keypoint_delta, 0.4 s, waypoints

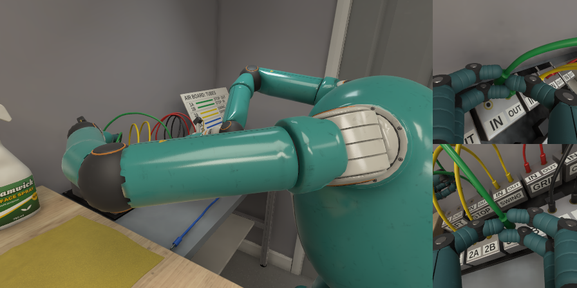R -140 287 750, -81 40 44, 58 39 72, 0, tips 0 -10 130, 12 10 132, -12 -1 127. L -360 281 750, -24 43 87, 82 -39 42, 0, tips 0 9 130, 12 -11 132, -12 -2 127. Base. Camera 1262, 1 33 94, 100 -3 0

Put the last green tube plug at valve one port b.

R500500500498498497503502503t500508495i500489495 L499504501501502498501502498t500492495i500512495m500500501 B500500500
